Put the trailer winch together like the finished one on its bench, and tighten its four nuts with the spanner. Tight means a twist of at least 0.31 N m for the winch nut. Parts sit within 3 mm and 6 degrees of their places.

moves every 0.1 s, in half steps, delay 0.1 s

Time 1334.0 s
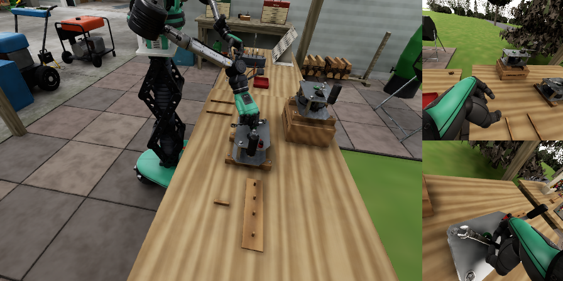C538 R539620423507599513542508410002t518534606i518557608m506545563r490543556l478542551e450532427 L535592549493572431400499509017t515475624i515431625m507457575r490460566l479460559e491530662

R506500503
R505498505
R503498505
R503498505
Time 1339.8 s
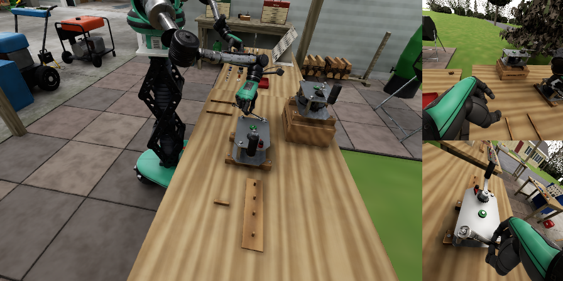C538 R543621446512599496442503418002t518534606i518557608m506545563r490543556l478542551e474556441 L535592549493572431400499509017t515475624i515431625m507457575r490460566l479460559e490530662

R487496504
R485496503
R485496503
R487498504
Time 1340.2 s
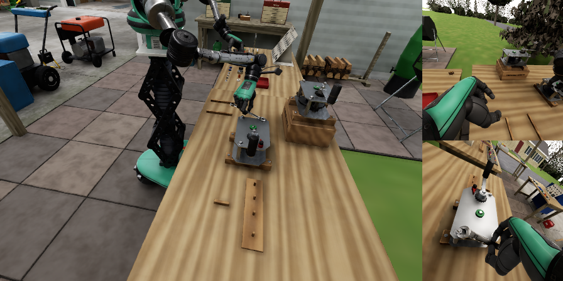C538 R540621446511599496442503418002t518534607i518557608m506545563r490543556l478542551e473555440 L535592549493572431400499509017t515475624i515431625m507457575r490460566l479460559e491530662

hold
hold
R500498500
hold
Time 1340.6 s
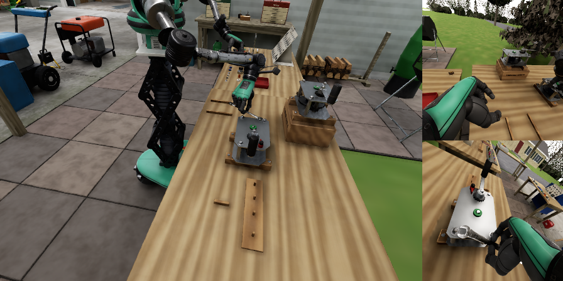C538 R539621447511599496442503418002t518533607i519556607m506545563r490543556l478542551e472555440 L535592549493572431400499509017t515475624i515431625m507457575r490460566l479460559e491530662

hold
R496498497500496498500
R495498493502494498500
R490500488504488499500
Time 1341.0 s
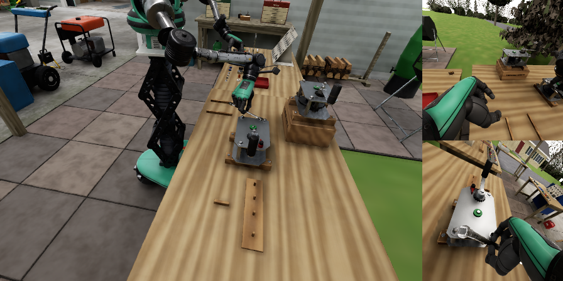C538 R539620446512599496444503417002t518533607i519556607m506545563r490543556l478542551e471555439 L535592549493572431400499509017t515475624i515431625m507457575r490460566l479460559e490530662

R487500483506480499500
R484500477506472499500
R487498471506466499500
R490498468504462499500
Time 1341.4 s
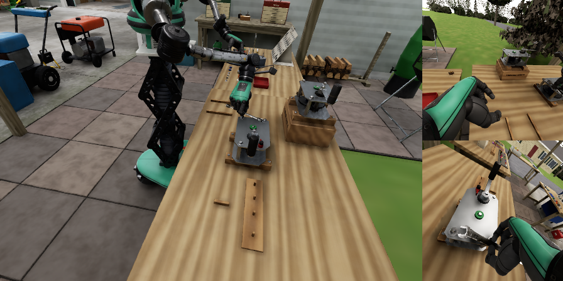C538 R536621442513599503460508409002t518533607i519556607m506545563r490543556l478542551e464549434 L535592549493572431400499509017t515475624i515431625m507457575r490460566l479460559e491530662

R494498468502460498500
R498498469500460500500
R502498468500460500500
R502498468500462500500
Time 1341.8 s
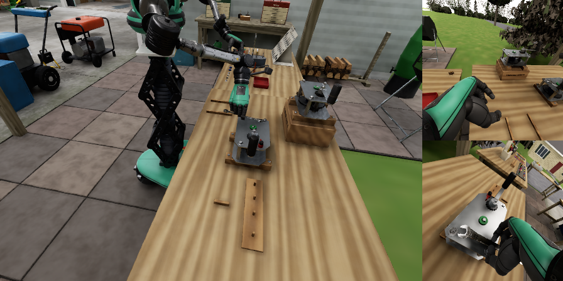C538 R535621435511599507488509401002t518533607i519556607m506545563r490543556l478542551e457542430 L535592549493572431400499509017t515475624i515431625m507457575r490460566l479460559e490530662

R504498466500462498500t500506497
R508498467500460498500
R510498469500460500500
R510498469498460500500
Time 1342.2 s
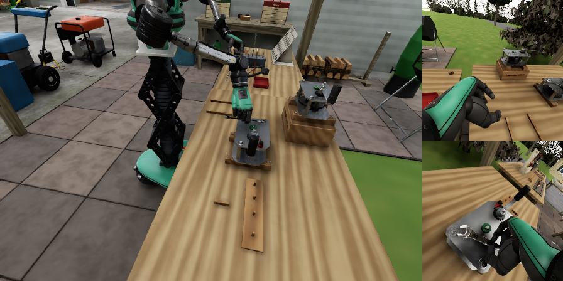C538 R536621430510599510512509401002t518533607i519556607m506545563r490543556l478542551e454537428 L535592549493572431400499509017t515475624i515431625m507457575r490460566l479460559e491530662

R512498470498462498500
R513500476500468498500
R511500484500476500500
R508500489500484500500
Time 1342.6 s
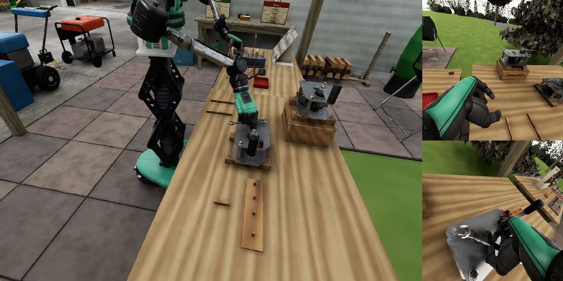C538 R539621424507599512537509407002t518533607i519556607m506545563r490543556l478542551e451533427 L535592549493572431400499509017t515475624i515431625m507457575r490460566l479460559e491530662

R505500493500488500500
Ri501497499
hold
hold
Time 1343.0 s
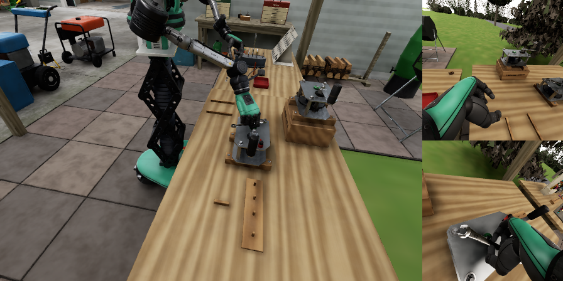C538 R540621423506599512543508410002t518534607i519556607m506545563r490543556l478542551e450533427 L535592549493572431400499509017t515475624i515431625m507457575r490460566l479460559e491530662

hold
R500498500504500503500
R502498500505498505500
R502498500507498505500
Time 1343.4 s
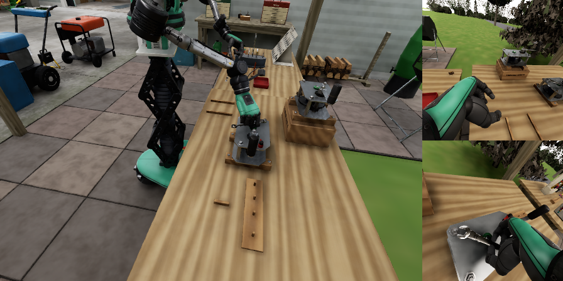C538 R540621423505599514543510410002t518534607i519556607m506545563r490543556l478542551e450533427 L535592549493572431400499509017t515475624i515431625m507457575r490460566l479460559e491530662

R502500500507498505500
R502500500505498505500
R502498500505498505500
R502498500505498505500
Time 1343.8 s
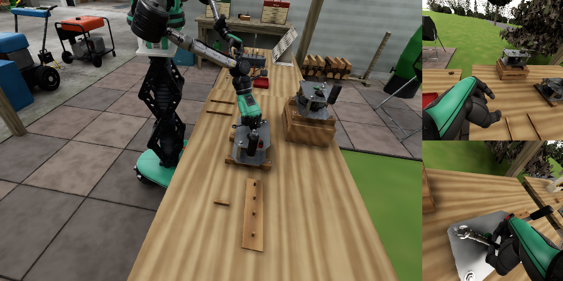C538 R540621423500598518544516412002t518534607i519556607m506545563r490543556l478542551e451534427 L535592549493572431400499509017t515475624i515431625m507457575r490460566l479460559e491530662

R502498500507500505500
R502500500507498505500
R502500500505498505500
R500500500504498503500
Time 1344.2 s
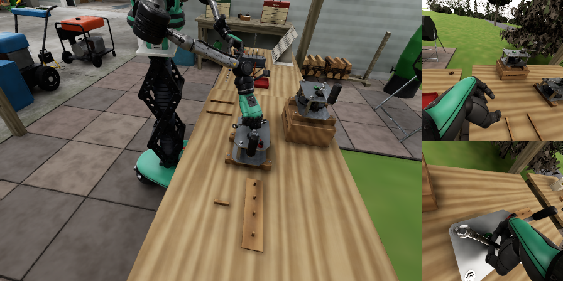C538 R540621423496597523544522413001t518534607i519556607m506545563r490543556l478542551e452535428 L535592549493572431400499509017t515475624i515431625m507457575r490460566l479460559e491530662

R502500502502500502500
R504500503
R505500505
R505500505t501506496i500497500
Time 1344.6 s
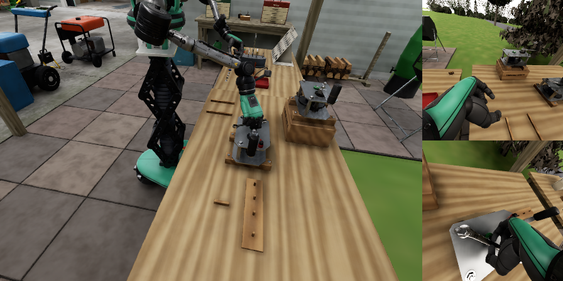C538 R541621424495597523544523413001t517534607i519556607m506545563r490543556l478542551e453535428 L535592549493572431400499509017t515475624i515431625m507457575r490460566l479460559e491530662

R500500500
R496500497
R496500497
hold
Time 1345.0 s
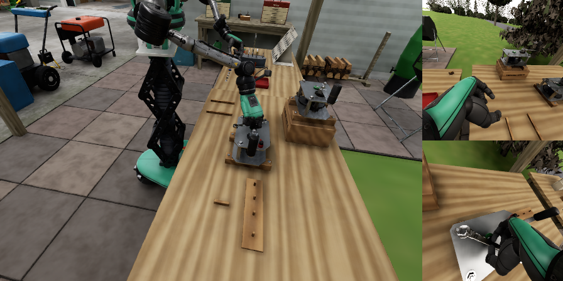C538 R541621424496597523544523413002t518534607i519556608m506545563r490543556l478542551e453535428 L535592549493572431400499509017t515475624i515431625m507457575r490460566l479460559e490530662

hold
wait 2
R498500502498502500500
R497498504494502499500
R497498504492502499500
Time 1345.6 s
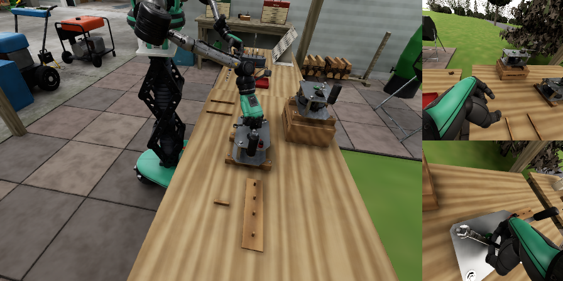C538 R541621424496597523544522413002t518534607i519556608m506545563r490543556l478542551e453535428 L535592549493572431400499509017t515475624i515431625m507457575r490460566l479460559e491530662

R500498502492502501500
R500498502494504501500
R499496504494502499500
R499496504494502499500
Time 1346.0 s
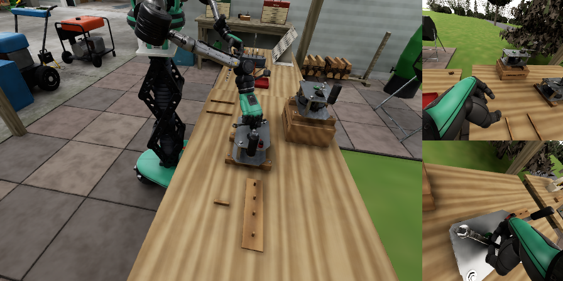C538 R540621424496598518542518411002t518534607i519556609m506545563r490543556l478542551e453536428 L535592549493572431400499509017t515475624i515431625m507457575r490460566l479460559e491530662

R501498504
hold
R504500503
R503500505
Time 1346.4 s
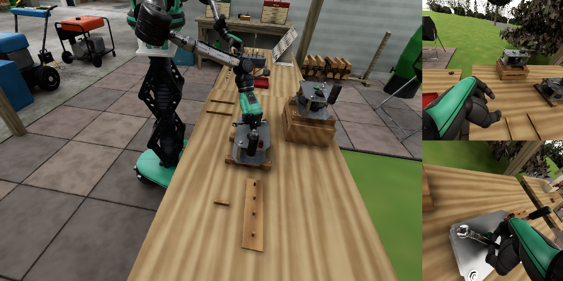C538 R540620425497599515541515410002t518534607i519557609m506545563r490543556l478542551e453536428 L535592549493572431400499509017t515475624i515431625m507457575r490460566l479460559e491530662

R505498505
R505498505
R505498505
R503500505
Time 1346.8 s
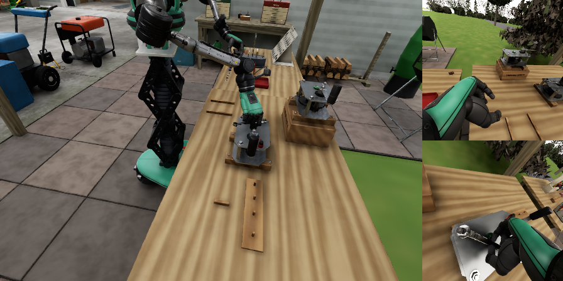C538 R541620425497599515541515410002t518534607i519557609m506545563r490543556l478542551e454537428 L535592549493572431400499509017t515475624i515431625m507457575r490460566l479460559e491530662

R505500505
R505500505
hold
R502498502
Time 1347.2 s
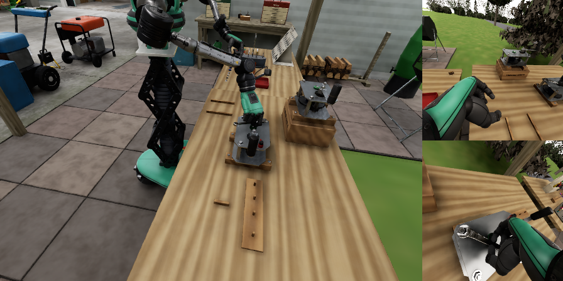C538 R542621426497599515541515410002t518534607i519557609m506545563r490543556l478542551e454538428 L535592549493572431400499509017t515475624i515431625m507457575r490460566l479460559e491530662

hold
hold
R499498506498508500500
R496498509496514499500
R496498511496518499500
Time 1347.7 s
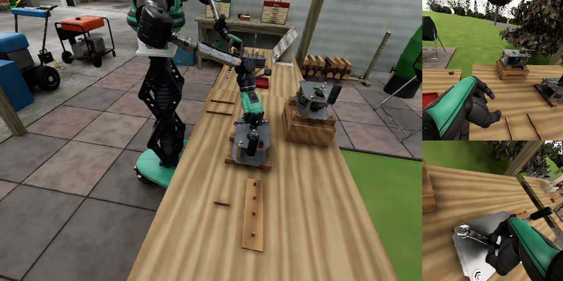C538 R542620426497599515540515409002t518534607i519557609m506545563r490543556l478542551e454538429 L535592549493572431400499509017t515475624i515431625m507457575r490460566l479460559e491530662

R496498513496518499500
R495498515496518499500
R495498515496518499500i501495497
R495500515496518497500t500502500i501494496
